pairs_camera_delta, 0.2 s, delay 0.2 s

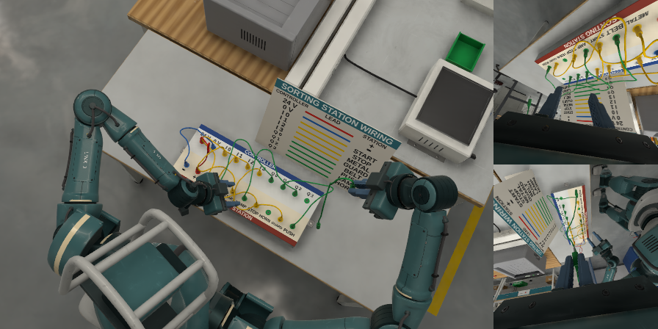R 244 53 985, -45 1 89, -49 83 -25, 10. L -41 87 1305, 59 7 81, -27 -92 27, 50. Base. Camera 1511, 1 -28 -96

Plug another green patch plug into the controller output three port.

R: position x=-30 y=-43 z=+10 rotation rx=+0.2 ry=+0.0 rz=+0.1 grip=-10 | L: position x=+0 y=+0 z=+0
